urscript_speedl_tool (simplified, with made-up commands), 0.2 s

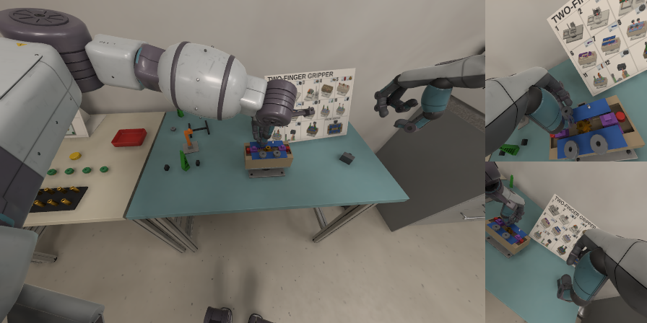R 382 259 346, 0 100 0, -26 0 97, 13, tips 24 34 133, 26 82 135, 9 54 93. L 69 427 464, -1 100 2, 25 2 -97, 21, tips 21 -37 153, 34 -78 154, 9 -78 155. Base. Head 11 51. Camera 559, 0 77 63, 100 0 0

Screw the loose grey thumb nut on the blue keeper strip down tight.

right: speedl(in_tool([0.000, 0.000, 0.000, 0.00, 0.00, 0.00]), a=5)
right: rq_move(225)
right: set_thumb([0.000, 0.000, 0.000])
right: set_index([0.000, 0.000, 0.000])
right: set_middle([0.000, 0.000, 0.000])
left: speedl(in_tool([0.001, -0.002, -0.001, -0.04, 0.01, 1.37]), a=5)
left: rq_move(212)
left: set_thumb([0.000, 0.009, 0.000])
left: set_index([0.000, 0.010, 0.000])
left: set_middle([-0.002, -0.006, -0.001])
set_base([0.000, 0.000, 0.00])
set_head([0.00, 0.00])
